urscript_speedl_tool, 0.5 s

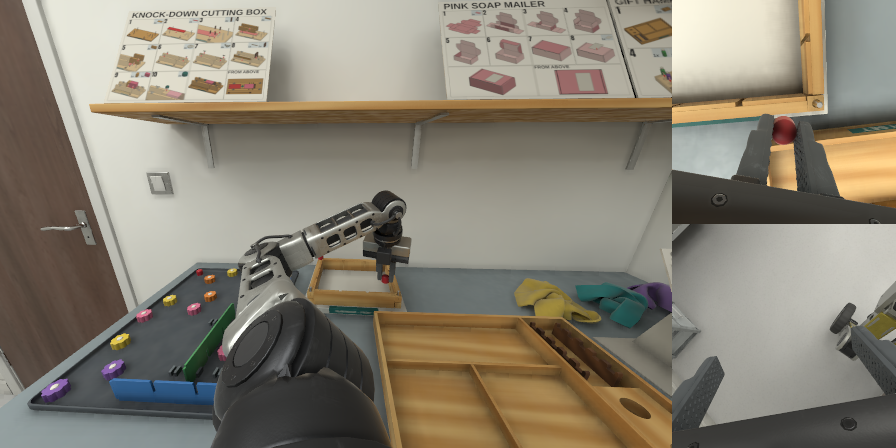R 279 197 -337, -26 88 -39, -84 0 55, 110. L 134 320 534, 9 97 23, 93 0 -37, 19. Base. Head 80 18. Camera 448, 0 31 95, 100 0 0

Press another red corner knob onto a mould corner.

speedl(in_tool([0.000, 0.000, 0.000, 0.00, 0.00, 0.00]), a=5) # right
rq_move(0) # right
speedl(in_tool([0.023, 0.063, 0.066, 0.00, 0.00, 0.02]), a=5) # left
rq_move(255) # left
set_base([0.000, 0.000, 0.000])
set_head([0.00, 0.00])
